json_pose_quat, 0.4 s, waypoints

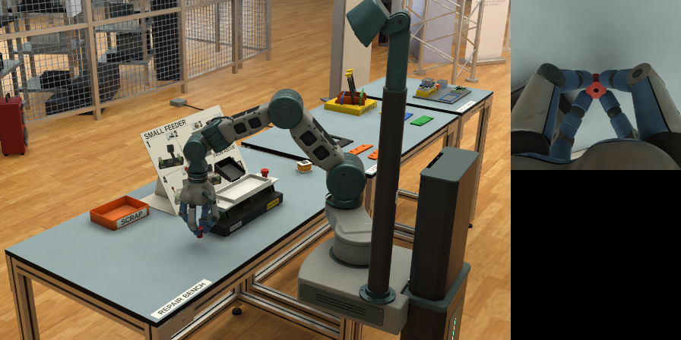R 558 53 60, 0 0 -100, 98 22 0, 19, tips 0 -18 157, 19 0 157, 0 20 157, -19 0 157. Base. Camera -512 1510 995, 47 -79 -38, -86 -51 0
{"arm": {"position": [0.558, 0.053, 0.060], "rotation": [0.001, 0.625, 0.780, -0.001], "gripper": 0.019, "thumb": [0.000, -0.018, 0.157], "index": [0.019, 0.000, 0.157], "middle": [0.000, 0.020, 0.157], "ring": [-0.019, 0.000, 0.157]}, "base": [0.000, 0.000, 0.000]}

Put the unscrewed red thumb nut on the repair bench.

{"arm": {"position": [0.558, 0.058, 0.032], "rotation": [0.001, 0.680, 0.733, -0.001], "gripper": 0.004, "thumb": [0.001, 0.010, 0.139], "index": [-0.024, -0.001, 0.123], "middle": [0.002, -0.023, 0.123], "ring": [0.021, -0.001, 0.126]}}
